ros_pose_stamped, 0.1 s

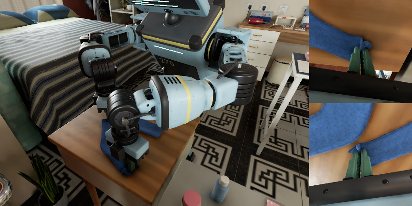R 568 17 171, 1 1 -100, 75 66 1, 4. L 665 224 171, 0 0 -100, -7 100 0, 4. Base. Camera 858 478 620, -63 -52 -58, -64 77 1
right_pose: {position: {x: 0.5681, y: 0.0169, z: 0.1714}, orientation: {x: 0.414, y: 0.910, z: 0.004, w: 0.001}}
right_gripper: {position: 0.0043}
left_pose: {position: {x: 0.6647, y: 0.2244, z: 0.1714}, orientation: {x: -0.034, y: 0.999, z: 0.000, w: 0.002}}
left_gripper: {position: 0.0045}
base: {forward: 0.0000, left: 0.0000, turn_left: 0.000}

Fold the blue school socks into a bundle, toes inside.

right_pose: {position: {x: 0.5683, y: 0.0168, z: 0.1694}, orientation: {x: 0.415, y: 0.910, z: 0.002, w: 0.000}}
right_gripper: {position: 0.0066}
left_pose: {position: {x: 0.6647, y: 0.2246, z: 0.1684}, orientation: {x: -0.034, y: 0.999, z: 0.000, w: 0.002}}
left_gripper: {position: 0.0000}
